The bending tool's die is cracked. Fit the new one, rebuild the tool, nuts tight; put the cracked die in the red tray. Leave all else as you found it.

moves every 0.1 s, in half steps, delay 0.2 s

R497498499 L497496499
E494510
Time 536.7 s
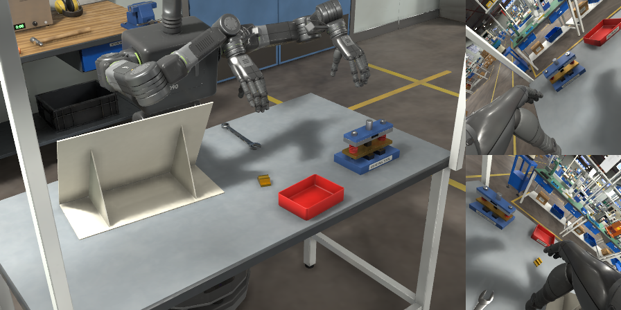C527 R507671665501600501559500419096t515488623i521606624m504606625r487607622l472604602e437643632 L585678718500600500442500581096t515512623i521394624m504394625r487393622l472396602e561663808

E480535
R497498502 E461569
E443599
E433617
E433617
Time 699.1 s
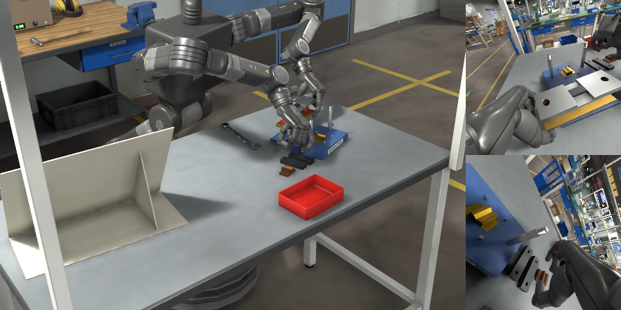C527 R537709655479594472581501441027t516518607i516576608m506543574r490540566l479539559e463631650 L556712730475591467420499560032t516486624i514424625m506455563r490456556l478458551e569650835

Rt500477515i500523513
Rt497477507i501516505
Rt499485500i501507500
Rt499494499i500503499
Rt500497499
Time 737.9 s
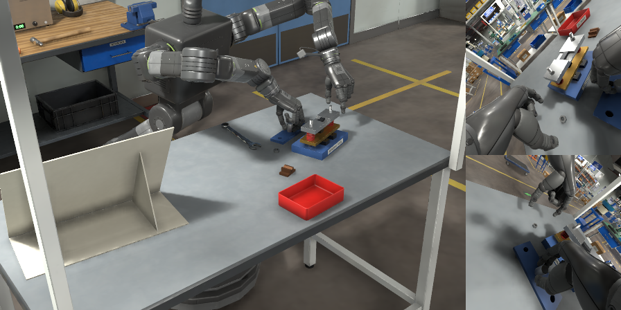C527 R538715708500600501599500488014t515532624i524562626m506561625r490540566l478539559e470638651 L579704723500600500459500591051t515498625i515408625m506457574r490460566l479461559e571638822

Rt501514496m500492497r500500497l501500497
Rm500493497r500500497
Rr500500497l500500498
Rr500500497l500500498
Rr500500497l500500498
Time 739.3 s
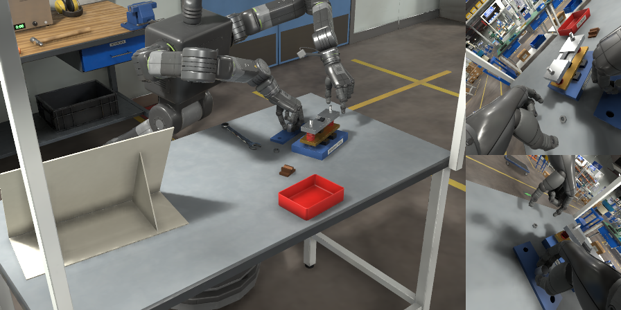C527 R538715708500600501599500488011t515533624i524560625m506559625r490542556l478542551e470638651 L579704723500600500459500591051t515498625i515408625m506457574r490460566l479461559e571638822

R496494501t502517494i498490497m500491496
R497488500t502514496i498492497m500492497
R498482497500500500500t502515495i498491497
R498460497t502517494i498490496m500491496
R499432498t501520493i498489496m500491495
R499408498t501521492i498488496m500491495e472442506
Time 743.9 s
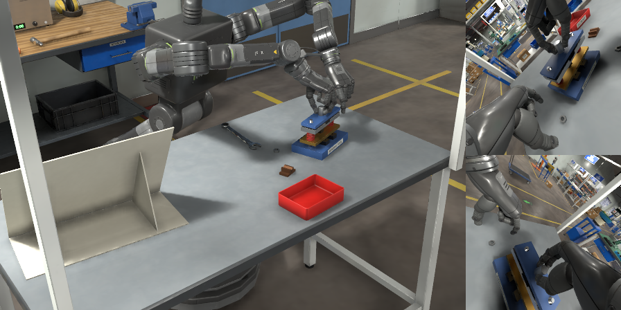C527 R560690684503600500600497498010t516534624i524561626m506558625r490542556l478542551e464632649 L579704723500600500459500591051t515498625i515408625m506457574r490460566l479461559e571638822

R496500501
R496500501
R497498500
Rt500520493m500491496
R497496500
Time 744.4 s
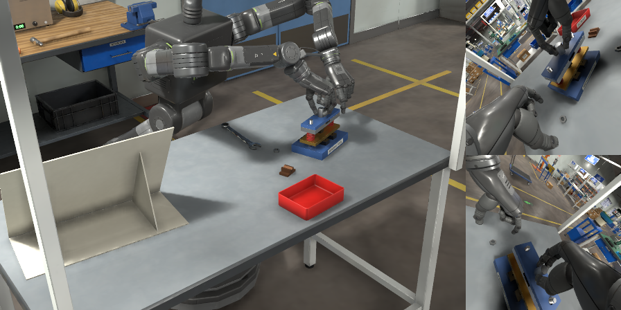C527 R560691685504600501600496499010t516534624i524561626m506558625r490542556l478542551e464633649 L579704723500600500459500591051t515498625i515408625m506457574r490460566l479461559e571638822

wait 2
R497500500t500510497i499493498m500496498
R497498500t500500499i500499500m500499500
Rt500499500i500501500m500501500
R497494500t500499500i499502500m500502500
R497484500t500499500i499502500m500502500
R497472500t500498500i500502500m500503500
R497460500t500492500i500507499m500510499r500500503l500500502
R497454502t500488500i500511499m500513499r500499504l500499503
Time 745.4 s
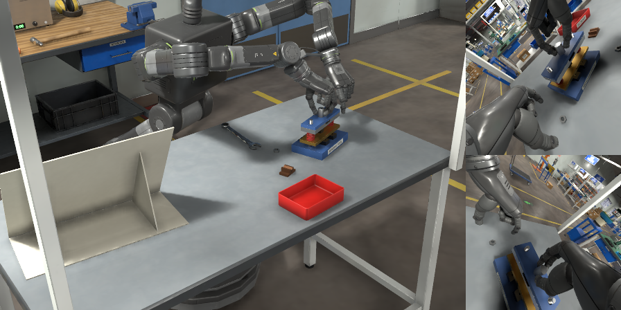C527 R560690684504600501600496499016t515531624i524563626m506560626r490542556l478542551e464633649 L579704723500600500459500591051t515498625i515408625m506457574r490460566l479461559e571638822

R497466502t500491500i500509500m500510500r501497504l501498506
R498484501r500499505
Ri500501500r500499504l500500503
Rr500500504l500500502
Rr500500502l500500502
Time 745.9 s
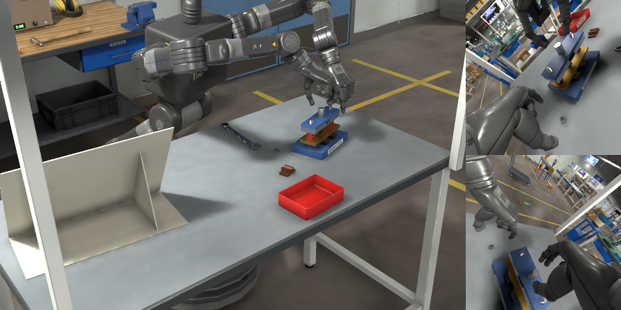C527 R560682685504600501600496498039t515520624i524574626m506574625r490540561l479540556e464630650 L579704723500600500459500591051t515498625i515408625m506457574r490460566l479461559e571638822

Rr500500502 Li500499500
Lt500503500i500496500
Lt500508500i500491500
Lt500511499i500489499
Lt500510498i500492498
hold
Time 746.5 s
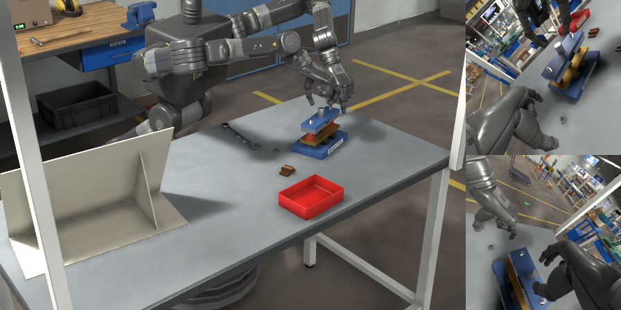C527 R560682685504600501600496499040t515519624i524574625m506574625r490540566l478540559e464630650 L579704723500600500459500591058t515502625i515402626m506457574r490460566l479461559e571638822

hold
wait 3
Rt500499501i500502501
Rt499493502i498509502m500492497
Rt500482501i496520501m499478480
Rt500474499i494522499m500472461
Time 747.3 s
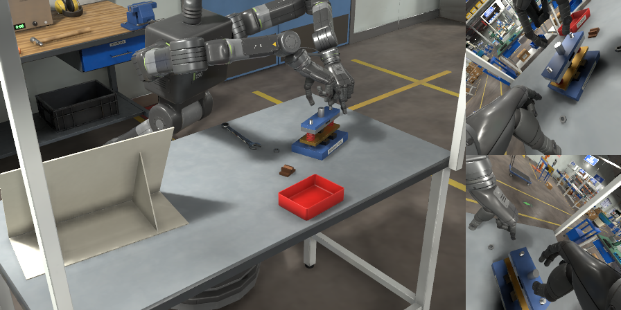C527 R560682685504600501600496499040t515519624i524575626m506574625r490540566l478540559e464630650 L579704723500600500459500591070t515512623i515397625m506457574r490460566l479461559e571638822

Rt500477497i494520496m501481457
Ri495511497
hold
Rm500500497
hold
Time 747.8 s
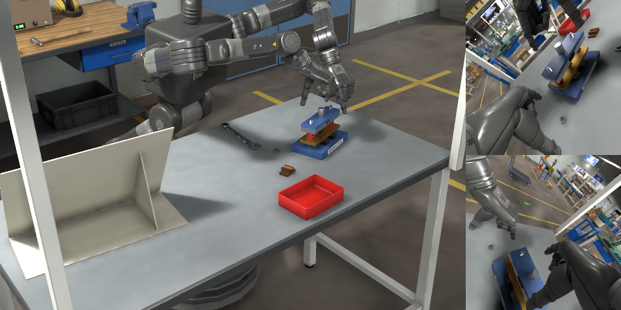C527 R560682685504600501600496499069t515490623i516604624m506543577r490540566l478540559e464630650 L579704723500600500459500591071t515512623i515397624m506457574r490460566l479461559e571638822

hold
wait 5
R464500492498486501500t500510501i500496501e470504483 L490516497500532500500t500489502i500505501
R428500481498470501500t500515502i500490502e436510465 L484534495500564500500t500484501i500511501
R396502471500456503500t500514498i500488501 L481546492500578500500t500485498i500511500
R379502466501450504500t500512492i500487495 L483544490499574498500t500489492i500507498
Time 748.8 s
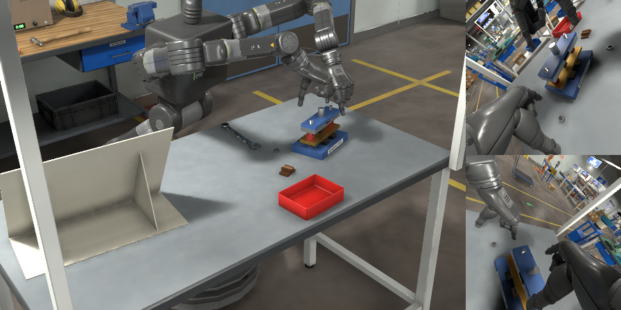C527 R556683684503600500600497505063t515494624i515602625m506543575r490540566l478540559e462630649 L578706722500600500472500596062t515506624i515401626m506457574r490460566l479461559e571639822

R372522466501448504500t501512485i500489491 L487536492500552500500t501488484i500508490
R381540472501450504500t501510486i501489484 L495514496500524500500t501490486i501512482
R417578483501464504500t501510490i501489487 Lt501490491i501510485
R461610492500482503500t501510496i501490493e476550488 Lt501489496i501509492
R490618500i501491498 Lt500496499i500503500
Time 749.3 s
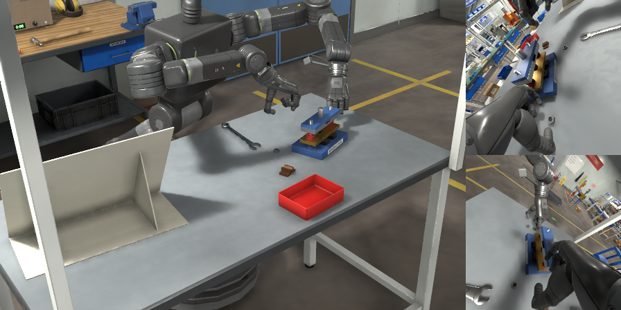C527 R528689676501600501590499544031t516515609i516580612m506543574r490540566l478540559e436641638 L575714721500600501515499599030t516484609i516421611m506457574r490460566l479461559e573648820

R500598500t501503500 Lt500497499i500501499r500500499
R501562502 Lt499501500i500503500r500500501
R498530501 Lt500499500i501506500r500500501
Lt500499500r500500501
Rt500501500 Lt500498499i500502499r500500499
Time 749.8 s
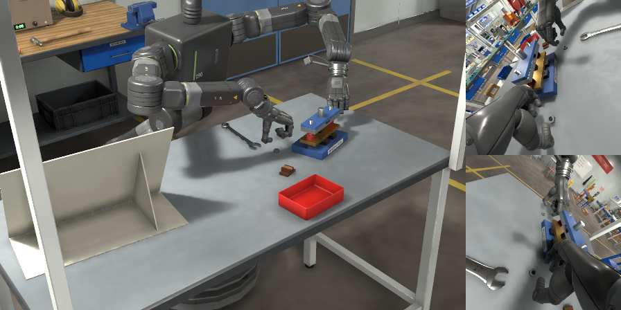C527 R526712675499600501588500548018t517523607i517569608m506543574r490540566l478540559e434652636 L575714721500600501515499599020t516477606i517428608m506457574r490460566l479461559e574648820

R498498501t499500499i500497499m500500499 Lt500501500i500501500
Rt499499500i500499500m500501500 Lt500501500i500502499
Rt500500499i500499500m500501500 Lt501498500i501505499m500500499r500500499l500500499
Rt501502500i500501500m500500501 Lt500499500i500499500m500500501r500500501l500501500
Ri500501500 Lt500498500r500500501
Rt500501500 L500498503
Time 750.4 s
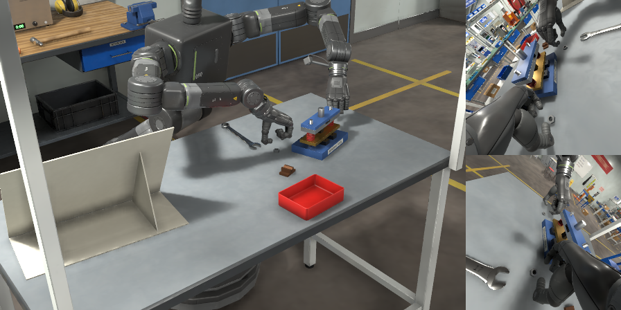C527 R526713675499600501588500548017t517524606i517568608m506544574r490540566l478540559e434652636 L575714721500600501515499599015t517476606i518434607m506457573r490460565l478461559e573648820

hold
hold
hold
R498518504500502500500 L500516503
R496538505 L498532504500502500500
R496542505500502500500 L500536503
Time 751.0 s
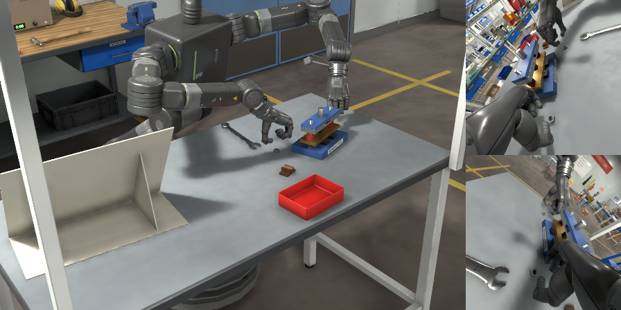C527 R526713675499600501588500548016t517525606i517569607m506544575r490540566l478540559e434652636 L575714721500600501515499599015t517474606i517431608m506457575r490460566l478461559e573649820

R497530502500502500500e508506501 L500526500
R497522502 L498520501
R498518501 L497516502
R498512501 L497510502
L498504501
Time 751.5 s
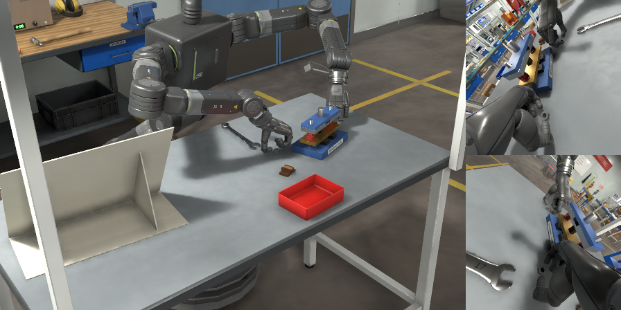C527 R525721676499600501589500547016t517525606i517569607m506544575r490540566l478540559e435655635 L575722721500600501516499599015t517474606i517431608m506457575r490460566l478461559e574652819

hold
hold
R498500501t500505500i500496501 Lt501495500i501505500
L500498500
R500502500i500496500 Li500505500
Ri500495500 Li500504500
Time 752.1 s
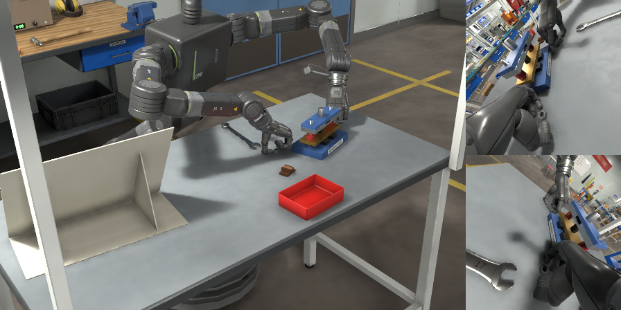C527 R526722676499600501589500547012t517528606i517567607m506544575r490540566l478540559e435655635 L575723721500600501515499599012t517472606i518434607m506457575r490460566l478461559e574653819

R498500501t500501500 Li500504500
Rt500502500i500496501 Lt500498500i501505500
Rt500503500i500496501 Lt500497500i501505500
Rt501501500i500500501 Lt500500499i500501500
Rt501501499i501498499m500500499 Lt500497498i500502498m500499498r500500498l501499499
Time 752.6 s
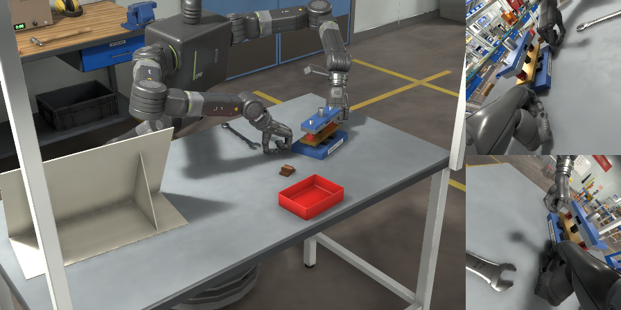C527 R526722676499600501589500547006t517531606i518561608m506543575r490540566l478540559e435656635 L575723721500600501515499599006t518469606i518440608m506457574r490460566l478461559e574653819

Rt501504498i501496498m500500497r500500497l501500498 Lt501494497i501505497m500500497r500500497l501499497
Rt500506497i501494497 Lm500500497r500500497
Rm500500497r500500497l501500497 Lt500493498i501507497m500500497r500500497l501500497
Rt500506497i501493497m500500497r500500497 Lm500500497r500500497
Rt500506498m500500497r500500497l500500498 Lm500500497r500500497l500500498
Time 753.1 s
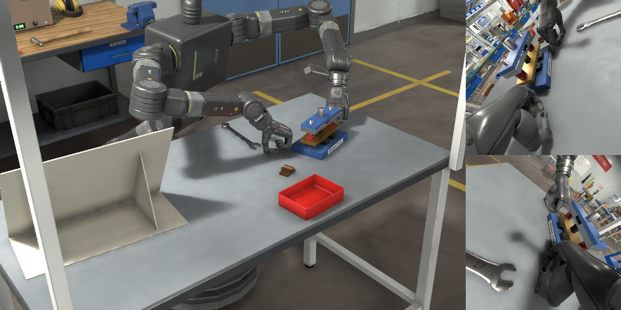C527 R526723676499600501589500547004t518532606i518560607m506544572r490540563l479540557e435656635 L575723721500600501515499599005t518468606i519440608m506457571r490460563l479460557e574653819

Rm500500497r500500497l500500498 L500498500m500500497r500500497l500500498
Rm500500497r500500497l500500498
Lm500500497r500499497l500499498
Rm500500497r500501498l500501498
Lm500500497l500499498
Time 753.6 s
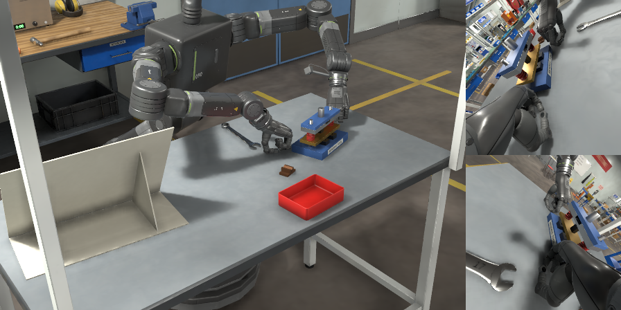C527 R526722676499600501589500547004t518532606i518560607m506544567r490540559l479540554e435656635 L576723721500600501515499599004t518468606i518440608m506456567r490460559l479460553e574653819

Lm500499498r499499499l500499499
Rm500501498r500501499l500501499
Rt500507496i501492496 Lt501492497i502509496m500499499r500499499
R497496500t501510495i502490495r499501499 L498492501t501492496i502509495r500499499
R497490500r499501499 L498486501t501491496i502510495
R498484501i502489495r500502499 L499480498r500499499
